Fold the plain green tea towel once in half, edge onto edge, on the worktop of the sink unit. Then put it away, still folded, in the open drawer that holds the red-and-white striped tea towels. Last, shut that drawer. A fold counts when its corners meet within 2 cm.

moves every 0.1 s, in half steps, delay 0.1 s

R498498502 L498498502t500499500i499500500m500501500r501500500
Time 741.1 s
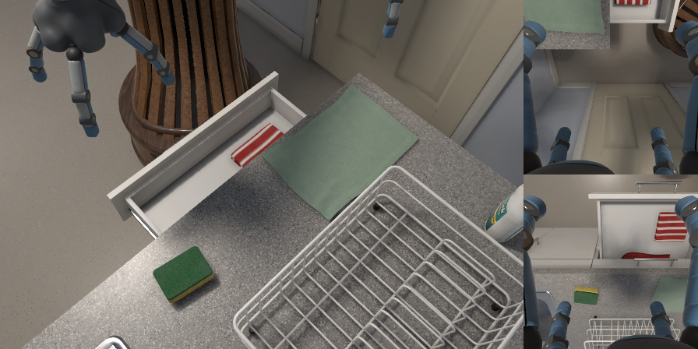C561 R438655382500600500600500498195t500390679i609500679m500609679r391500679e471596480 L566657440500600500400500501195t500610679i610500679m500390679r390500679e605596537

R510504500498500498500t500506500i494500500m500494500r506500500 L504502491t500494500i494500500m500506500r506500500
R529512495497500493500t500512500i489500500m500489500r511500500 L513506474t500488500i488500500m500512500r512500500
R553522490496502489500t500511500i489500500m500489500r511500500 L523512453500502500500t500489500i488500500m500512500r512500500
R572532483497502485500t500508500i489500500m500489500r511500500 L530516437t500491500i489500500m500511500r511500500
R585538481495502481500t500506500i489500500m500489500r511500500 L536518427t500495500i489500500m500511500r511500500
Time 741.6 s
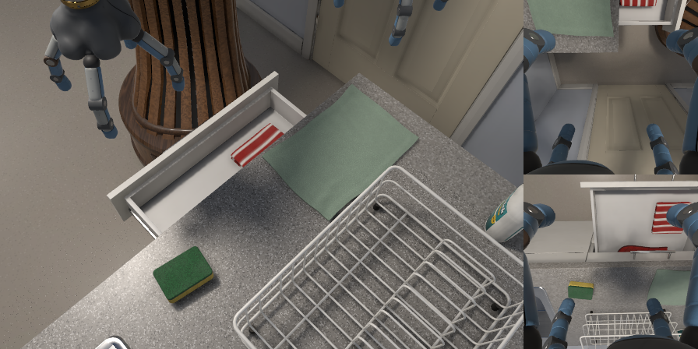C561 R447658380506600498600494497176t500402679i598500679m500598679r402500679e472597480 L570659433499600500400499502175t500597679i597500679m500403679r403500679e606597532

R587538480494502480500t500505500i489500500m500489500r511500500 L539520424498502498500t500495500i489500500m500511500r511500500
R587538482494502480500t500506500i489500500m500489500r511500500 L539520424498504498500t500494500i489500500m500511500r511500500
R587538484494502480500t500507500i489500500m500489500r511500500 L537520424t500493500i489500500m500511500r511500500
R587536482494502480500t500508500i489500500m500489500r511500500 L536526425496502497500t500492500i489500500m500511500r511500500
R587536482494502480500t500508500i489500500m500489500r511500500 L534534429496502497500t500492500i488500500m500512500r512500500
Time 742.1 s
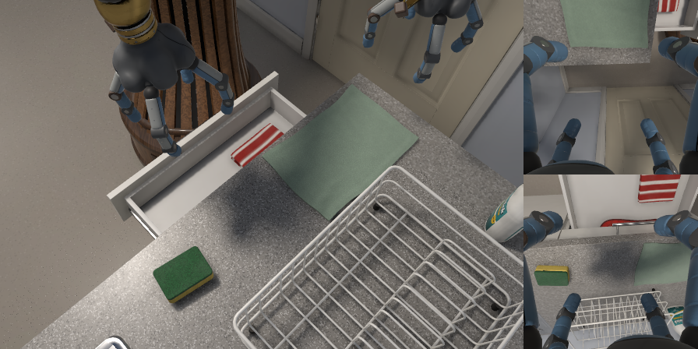C561 R472670373522597494597478496149t500412679i581500679m500581679r419500679e473601481 L582665411499600501400499504148t500587679i580500679m500420679r420500679e606602514

R587538482494502480500t500509500i489500500m500489500r511500500 L529546434498502498500t500491500i488500500m500512500r512500500
R587538482494502480500t500509500i489500500m500489500r511500500 L523558443498502498500t500491500i488500500m500512500r512500500
R587538482494504480500t500509500i488500500m500488500r512500500 L517566454t500491500i488500500m500512500r512500500
R585536481492504478500t500509500i488500500m500488500r512500500 L509572465496502497500t500491500i488500500m500512500r512500500
R574530485493502482500t500510500i488500500m500488500r512500500 L504566478t500489500i488500500m500512500r512500500
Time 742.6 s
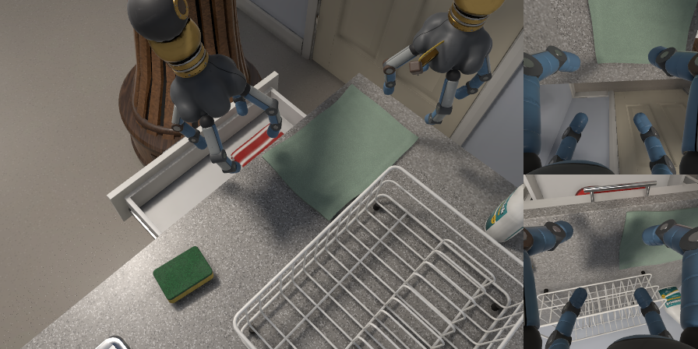C561 R498680367538592489592461495118t500426679i564500679m500564679r436500679e474606480 L589681395499600501400499506116t500573679i562500679m500438679r438500679e604611499

R553522490494500487500t500511500i487500500m500487500r513500500 L501550486t500488500i488500500m500512500r512500500
R529512495496500491500t500512500i487500500m500487500r513500500 L500528492t500488500i487500500m500513500r513500500
R508502500t500512500i487500500m500487500r513500500 L496510497t500488500i487500500m500513500r513500500
Rt500513500i487500500m500487500r513500500 Lt500487500i487500500m500513500r513500500
Rt500513499i488500499m500488499r512500499 Lt500487500i493500500m500507500r507500500
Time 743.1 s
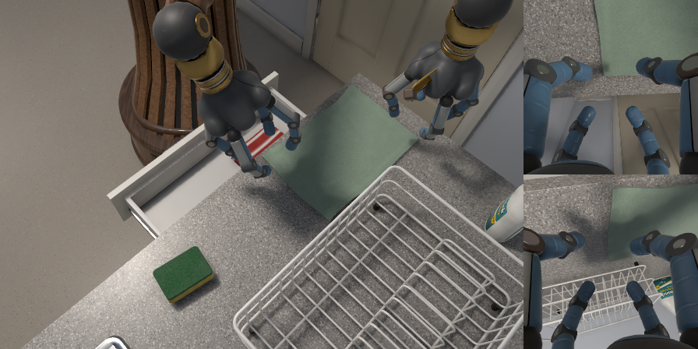C561 R508685365545588486589454496085t500443679i547500679m500547679r453500679e474609479 L590691391500600500400500507083t500557679i546500679m500454679r454500679e604617495

Rt500513499i493500499m500493499r507500499 Lt500487500i494500500m500506500r506500500
Rt500513500i496500500m500496500r504500500 Lt500487500i496500500m500504500r504500500
Rt500501500i498500500m500498500r502500500 Lt500497499i493500498m500507498r507500498
R495496503t500504498i488500496m500488496r512500496 L497494504t500491496i483500493m500517493r517500493
Rt500503500i499500500m500499500r501500500 Lt500498499i498500499m500502499r502500499
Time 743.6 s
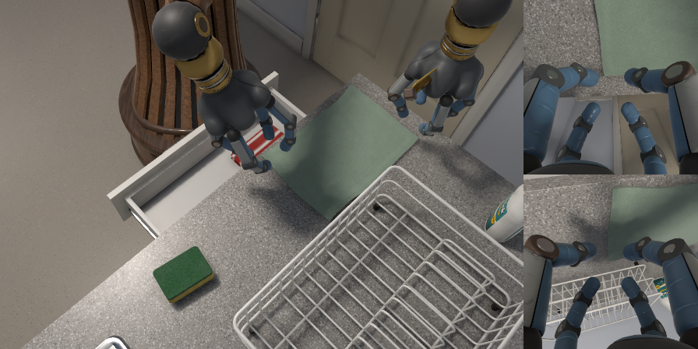C561 R508685365545588486589454496055t500461679i536500679m500536679r464500679e474609479 L590691391500600500400500507053t500538679i535500679m500465679r465500679e604617495

Rt500506499i495500498m500495498r505500498 Lt500492498i493500497m500507497r507500497
Rt500511496i487500494m500487494r513500494 L497498504t500489496i490500495m500510495r510500495
Rt500501500i504500501m500504501r496500501 Lt500503501i505500502m500495502r495500502
Rt500500501i501500501m500501501r499500501e499516494 Lt500505503i511500504m500489504r489500504
Rt500496503i511500504m500511504r489500504e503540493
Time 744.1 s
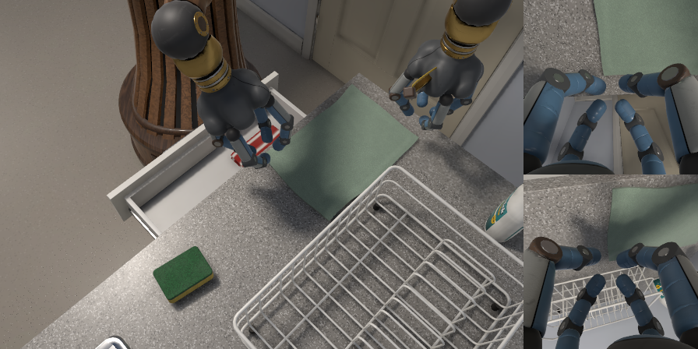C561 R508685365545588486589454496040t500468677i527500676m500527676r473500676e474609479 L589691392500600500400500507037t500531676i526500675m500474675r474500675e604617495

Re507562497 Li506500502m500494502r494500502
Re505568497 Li502500501m500498501r498500501
Ri502500501m500502501r498500501e501568494
R498500502e498570491 Le499504496
R498500502500500498500e492570486
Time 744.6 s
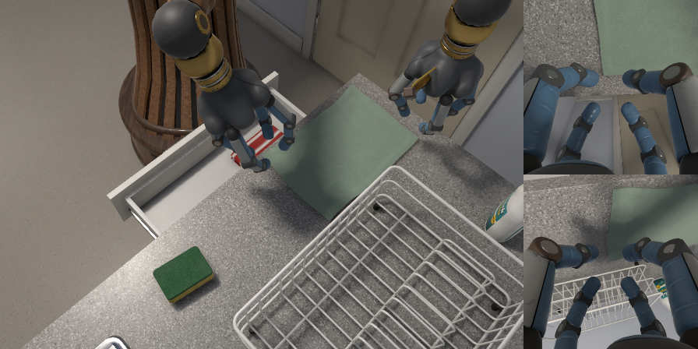C561 R508684365545588486589454496050t500465679i535500679m500535679r465500679e476623480 L589691392500600500400500507050t500535679i535500679m500465679r465500679e604617495

Re489568484
Re487564485
Re485562485
Re481558482
Re477558479
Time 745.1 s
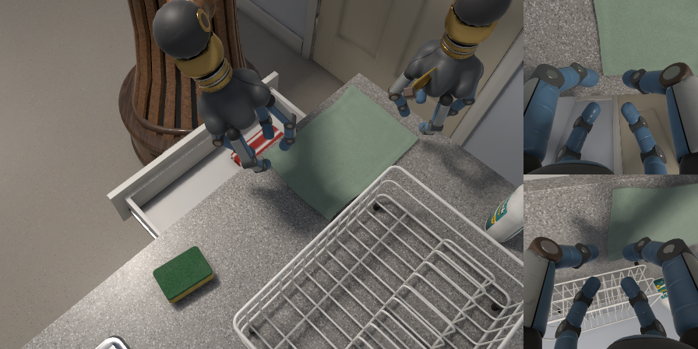C561 R508684365545588486589454496050t500465679i535500679m500535679r465500679e475640478 L589691392500600500400500507050t500535679i535500679m500465679r465500679e604617495

R496498501e474556477
Re472556478
Re470552476
Re468548476
Re466544475
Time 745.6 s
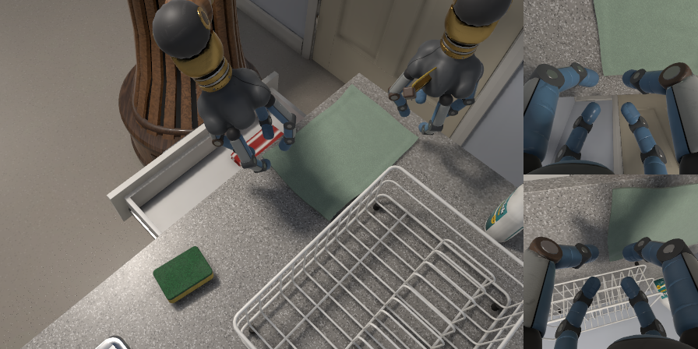C561 R508684365545588486589454496050t500465679i535500679m500535679r465500679e469656474 L589691392500600500400500507050t500535679i535500679m500465679r465500679e604617495

Re464540473
Re464536473
Re462534473
Re466528473
hold
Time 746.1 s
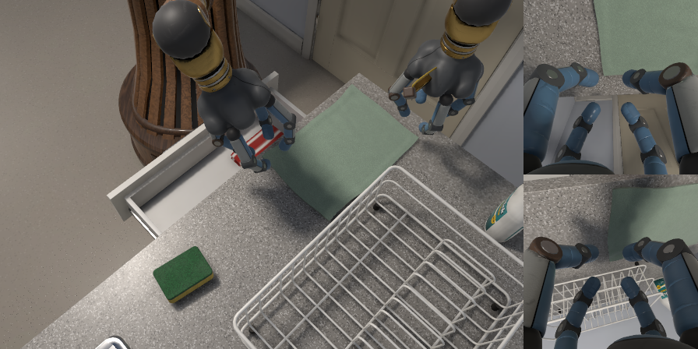C561 R508685365545588486589454496050t500465679i535500679m500535679r465500679e460667468 L589691392500600500400500507050t500535679i535500679m500465679r465500679e604617496

hold
hold
hold
hold
R513500519502500502500
R533502539500500508500e531482528
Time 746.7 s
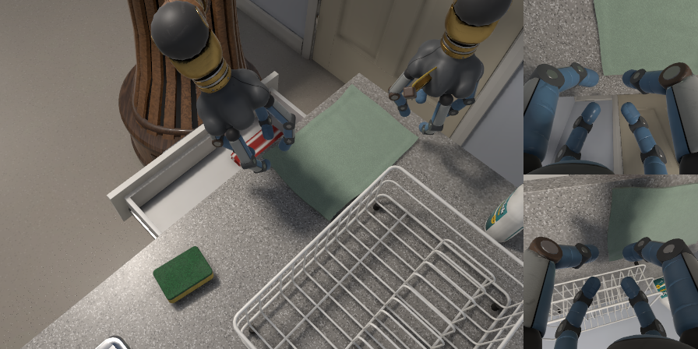C561 R508685365545588486589454496050t500465679i535500679m500535679r465500679e458669466 L589691392500600500400500507050t500535679i535500679m500465679r465500679e604617496

R554502559502500513500e552468550
R566502571503500515500e561454563
R571506577503500517500e561450566
R573506579503500519500e557442564
R571506577503502519500e551438563
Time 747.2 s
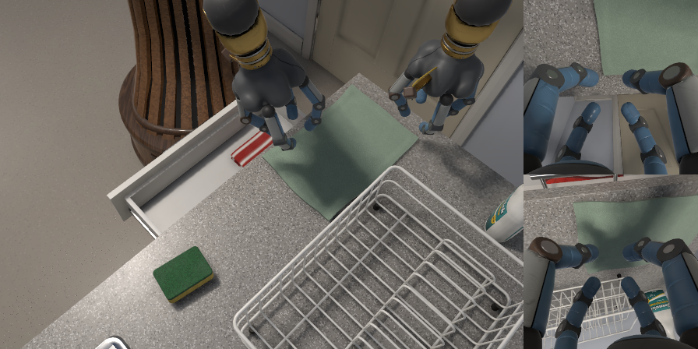C561 R522686380536593489593463495050t500465679i535500679m500535679r465500679e471662481 L590691392500600500400500507050t500535679i535500679m500465679r465500679e604617496

R571504578503500519500e544436559
R571504578503500517500
R573502579503500517500
R571504577503500519500
R571506577503500517500e507472497
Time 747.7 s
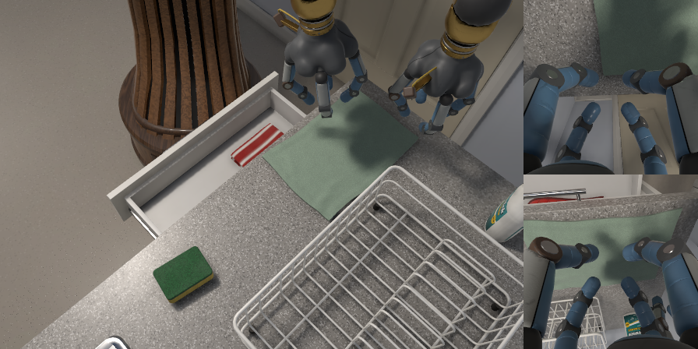C561 R542689401520598492598479494050t500465679i535500679m500535679r465500679e481649496 L589691392500600500400500507050t500535679i535500679m500465679r465500679e604617495

R569506576505500515500e500468488
R564506573506500513500e501454482
R552504559502500511500
R535500543501498506500
R514498523502498502500
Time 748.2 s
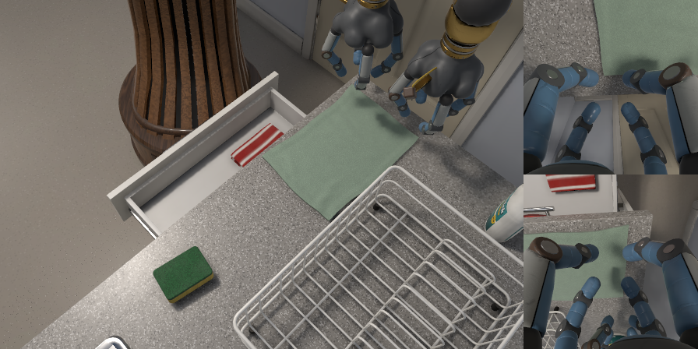C561 R560691420505600495600495493050t500465679i535500679m500535679r465500679e482640496 L589691392500600500400500507050t500535679i535500679m500465679r465500679e604617495

hold
hold
hold
R497498504
R497510504 L497508504
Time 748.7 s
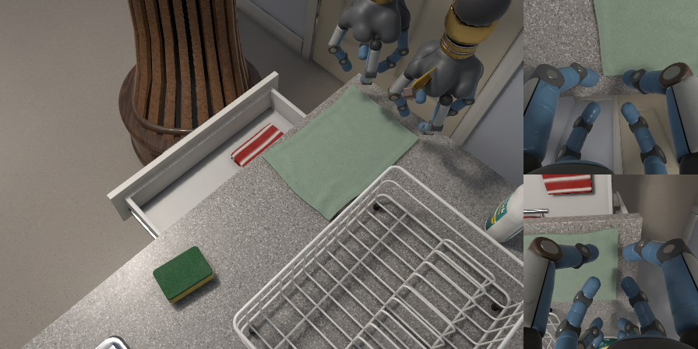C561 R562691422504600496600496494050t500465679i535500679m500535679r465500679e482638495 L589691392500600500400500507050t500535679i535500679m500465679r465500679e604617495

R493530503502500500500 L497528504
R491548504504500503500 L495548505500498500500
R491560504504498503500 L495560505
R491558506504498503500 L495558505500498502500
R491550506502498502500 L495550505
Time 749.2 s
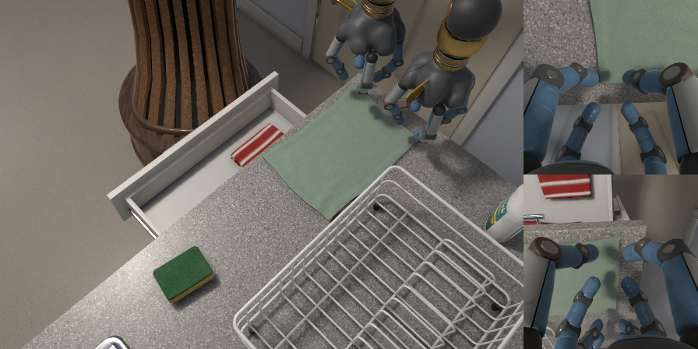C561 R562699423502600497600498494050t500465679i535500679m500535679r465500679e481642493 L589699392500600500400500506050t500535679i535500679m500465679r465500679e604622495

R491532506502498500500 L495532505
R493514505
hold
L498496502
hold
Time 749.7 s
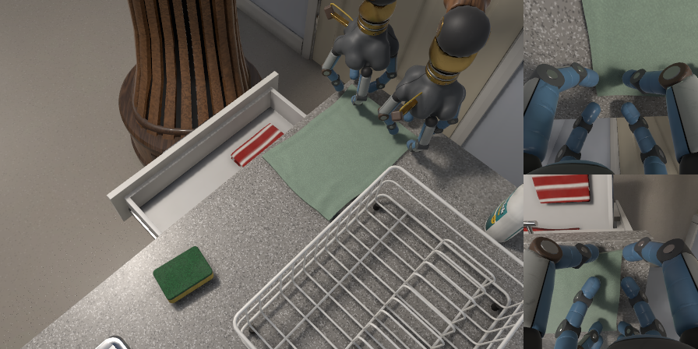C561 R561709423501600500600499495050t500465679i535500679m500535679r465500679e481645493 L588709393499600500400499505050t500535679i535500679m500465679r465500679e604626495

hold
hold
R495496505
R493496505
hold
hold
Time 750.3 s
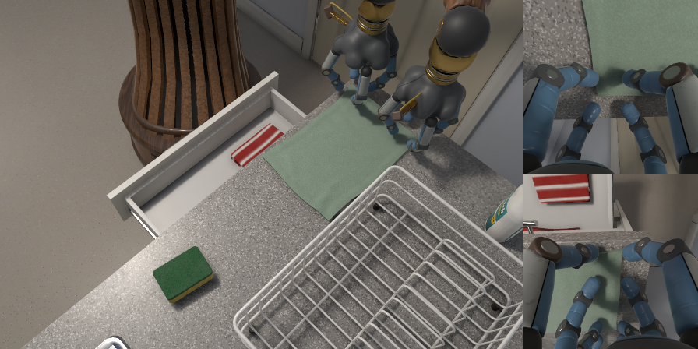C561 R561709423501600500600499495050t500465679i535500679m500535679r465500679e481645493 L588709393499600500400499505050t500535679i535500679m500465679r465500679e604626495

hold
R495500503 L500500502
R495504503 L500504502
R497508504 L498506502
R497508504 L498508502
R495506503 L498508502
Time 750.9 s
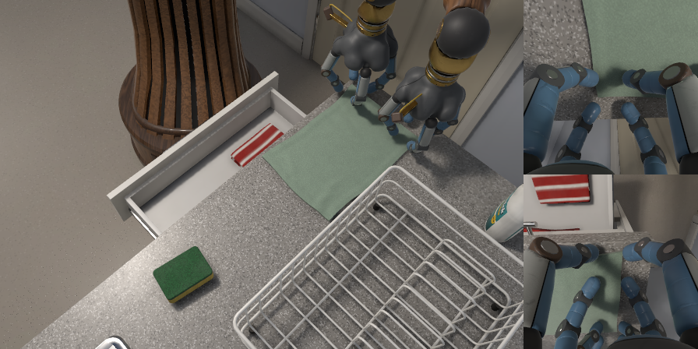C561 R561710423501600500600499495050t500465679i535500679m500535679r465500679e481645493 L589710393499600500400499505050t500535679i535500679m500465679r465500679e604627495

R495508503 L498506502498498498500
R495508503 L498506502
R493508503498500502500 L497508504
R495498503500500500500 L498498502
L500496502
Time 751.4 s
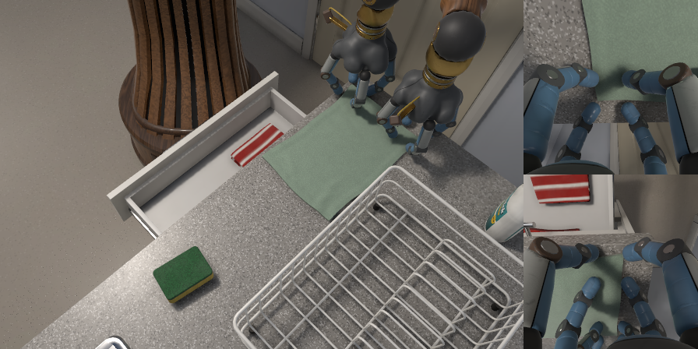C561 R561712423501600499600499495050t500465679i535500679m500535679r466501678e480646493 L588712393500600499400500504049t500534678i535500678m500465679r465500679e604628495

Lt500502501
hold
R495498505
hold
Rt500502500i498500500m500498500r501500500 Lt500499500i499500500m500502500r502500500
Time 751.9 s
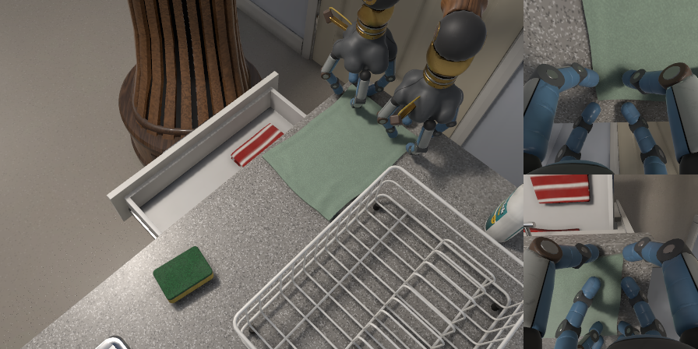C561 R561712423501600499600499495050t500465679i535500679m500535679r466500679e480646493 L589711393500600500400500504050t500534679i535500679m500465679r465500679e604627495

Rt500505500i495500500m500495500r505500500 L497500504t500495500i496500500m500504500r504500500
R498498502498500500500t500505500i495500500m500495500 L495502505m500504500r504500500
Rt500505500i495500500m500495500r505500500 Lt500495500i496500500m500505500r505500500
R498500502t500505500i495500500m500495500r505500500 L497502506t500495500i496500500m500505500r505500500
R498500500t500505500i495500500m500495500r505499500 L499504506i496500500m500505500r505500500
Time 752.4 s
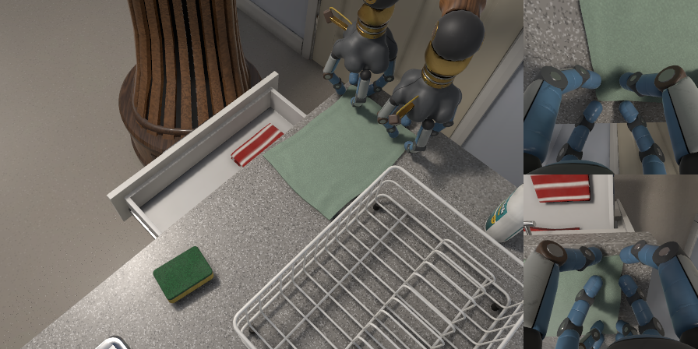C561 R561712423501600498600499495039t500471679i529500679m500529679r469501679e480646493 L588712393500600500400500504040t500529679i531500679m500470679r470500679e604628496

R498502500t500505500i494500500m500494500r506499500 L499504506t500496500i496500500m500505500r505500500
R498506502498500498500t500505500i494500500m500494500r506499500 Lt500496500i496500500m500505500r505500500
R498506502t500505500i494500500m500494500r506500500 L497504506t500496500i496500500m500505500r505500500
R499504504t500505500i494500500m500494500r501500500 Lt500501500i496500500m500505500r505500500
R500504502500500500500t500505500i494500500m500494500 L499504504i496500501m500505500r505500500
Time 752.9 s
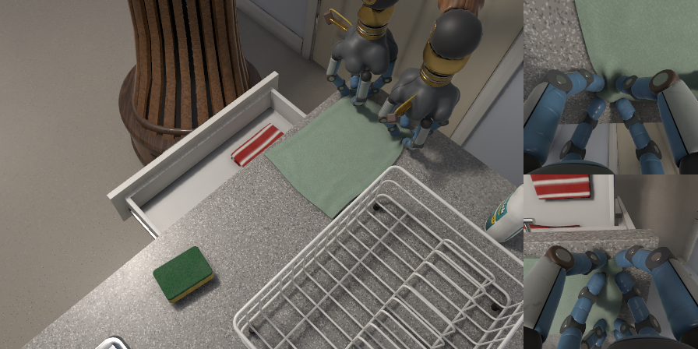C561 R561712422502600497600498495023t500479679i521500679m500522680r477500679e480646492 L587712394500600499400500504026t500523678i525500678m500477679r477500679e604628496

R498506502t500505500i494500499m500493499 L499504504i496500501m500505500r506500500
R498506502t500505500i494500500m500493499 L497504506i496500501m500506500r506500500
R498504500498500498500t500506499i494500499m500493499 L497504507i495500500m500506499r506500499
Rt500506499i494500499m500494499 Li495500500m500506499r507500499
R500506500t500503499i493500499m500493499 L497504506i495500500m500506499r506500499
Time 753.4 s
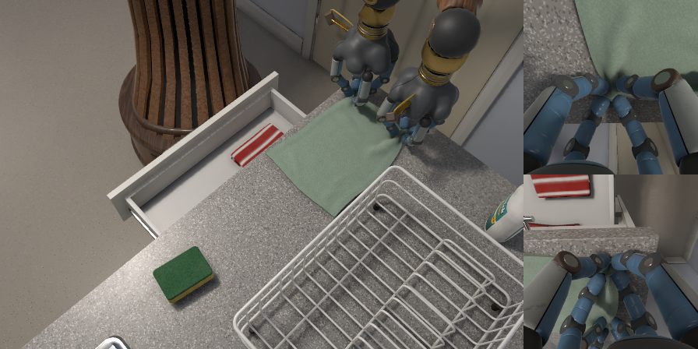C561 R562712422502600497600497495011t500484680i515500680m500515680r476501679e480645492 L587712394500600499400500504021t500524678i518500679m500484679r483500680e605628497

Rt500505497i494500497m500493496r504499498 L497504506i495500500r506500499
R498506500498500498500t500514492i481501489m501480488r517500492 L497504506i499500500m500506499r507500499
R498506498t500522487i471501480m501470479r528500484 L497506506m500507499r508499499
Rt500525485i467501476m501466476r529500482 L497506506i500500499m500508499r503499498
R498502502 Lt500494497i487499493m499514492r514499492
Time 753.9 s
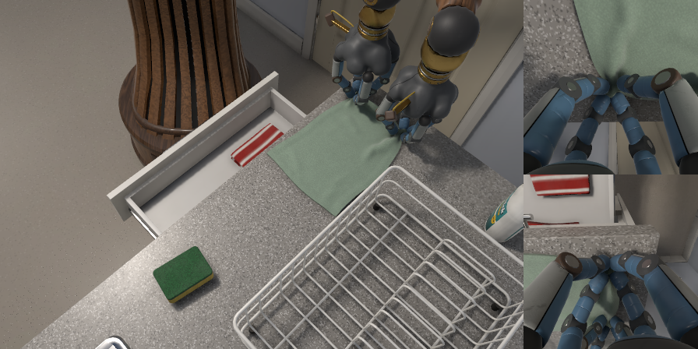C561 R563712421503600496600497495006t500487679i512499679m499512679r483500676e480645491 L587711395500600499400500504019t500525678i517501680m501486681r488501681e605627497

Rt500523485 L495506503t500485493i474499485m499525483r525499483
Lt500479489i465498477m499534474r535498475
Lm499532475
hold
R498500502 L497502504m499532476
R494490501499500496500 L494490501500500498500
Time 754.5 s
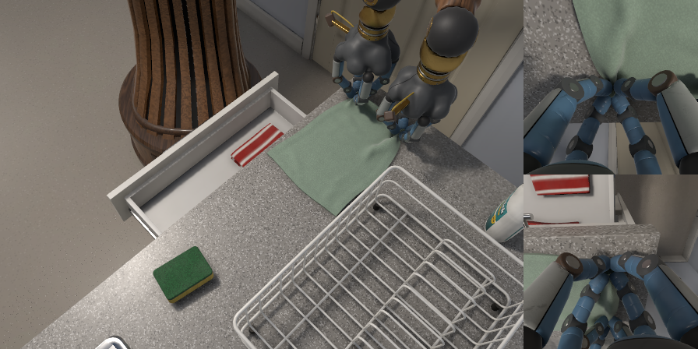C561 R563712421503600496600497495005t500487679i512499679m499512679r483500676e480645491 L586712395500600499400500504010t500519676i513502678m501490679r490502679e605627497

R489476496500500492500 L491476496501500494500
R483464495500500490500 L485460493502500490500
R479454492500500488500 L482450488501500486500
R479456490501500484500 L478454486501500484500
R480464488501498482500 L478460486502498480500
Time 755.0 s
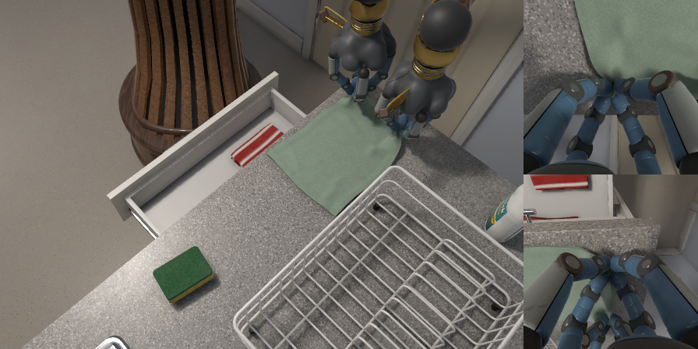C561 R560705419511599496599489496005t500487679i512499679m499512679r483500676e482648499 L584705393507600500400507504010t500519676i513502678m501489679r490502679e603621494

R477468483502498480500 L475464483500498478500
R473468481501498476500 L471464480501498474500
R471472480501496474500 L469466480503496472500
R471474482501496474500 L468468478503496472500
R468476478503496474500e496510489 L466474475503496474500
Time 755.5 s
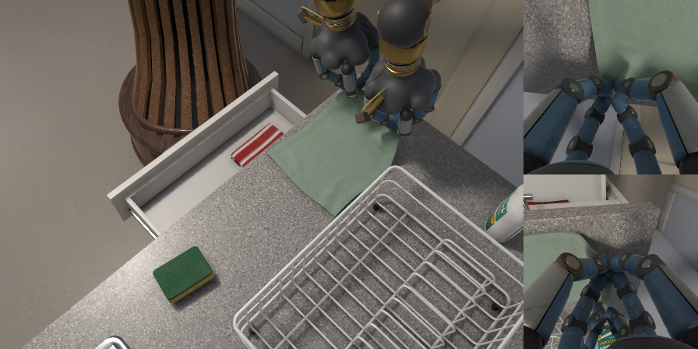C561 R555696414532595498595468498005t500487679i512499679m499512679r483500676e483652506 L578695388529596502404529502010t500519676i513502678m501489679r490502679e597610481

R466482475507494475500 L466480475503496474500
R464488473508494477500 L464486473503496474500
R463490471508494477500r524500484 L461490470505496472500
R463494471508492477500e491488462 L459496470507494473500
R459500468508492479500e492474456 L457500467507494475500e428500419
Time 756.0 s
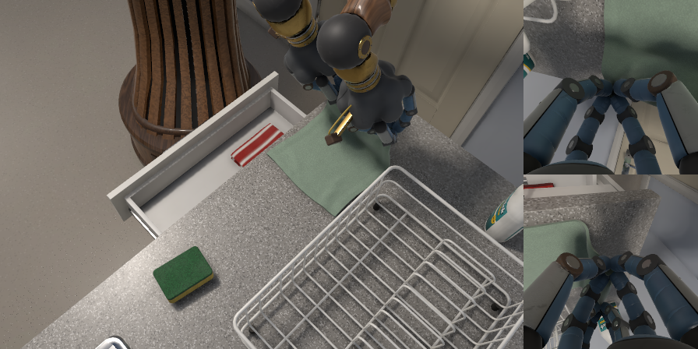C561 R547692407553585505585447500005t500488679i512499679m499512679r483500676e482653502 L570690380551586507414551500010t500519676i512502678m501489680r490502679e584604463

R457508467512492482500e490462447 L454506465508494479500e416496417
R453514467513492484500e486456436 L450512462512492482500e410508418
R456518465511492486500e480460433 L452518462511492486500e409514424
R459520468510494490500e477470437 L456524465510496490500e417518435
R462522473e479480447 L461524470505498493500e436528451
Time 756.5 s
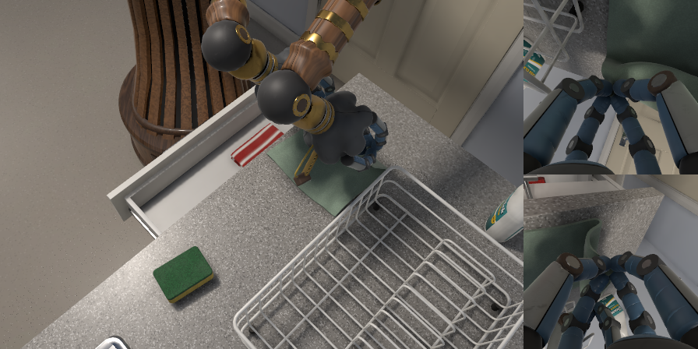C561 R536694397566573518574433500004t500488679i512499679m499512679r484500676e479644489 L558693370565574519425566500010t500518676i512502678m501489680r490501679e562604441

R468524476e482484458 L464528475e455536467
R473524481500500500500e484484466 L472526478
R474522485e484498468 L473526481
R476518485e483508470 L475522483
R478518486 L478520486
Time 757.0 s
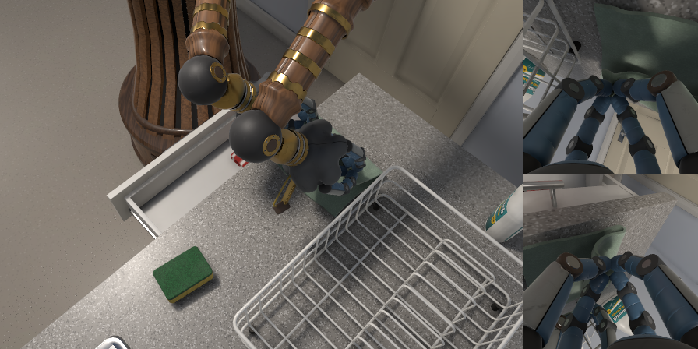C561 R528701390568570521572431499004t500488678i512500679m499512679r484500676e476639480 L550701362567571522427568501010t500518676i512502678m501489680r490501679e550611432

R482516488 L480518486
R485512491 L484514489
R491506496498500500500 L489508496498502500500
hold
R497498504
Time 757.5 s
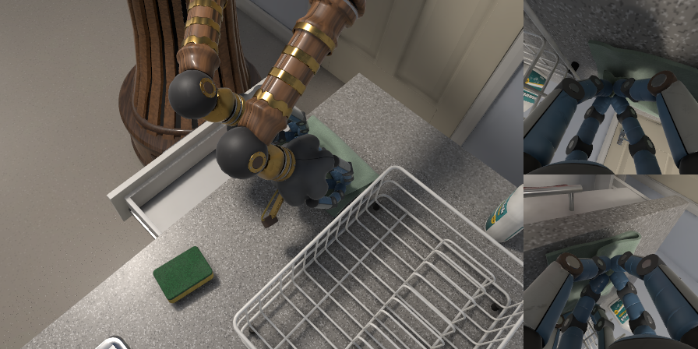C561 R524706387568571521573431499004t500488678i512500679m499512679r484500676e473641477 L545706358567571521427568501010t500518676i512502678m501489680r490501679e544615429

hold
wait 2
R498498502
R500498502
hold
R498498502
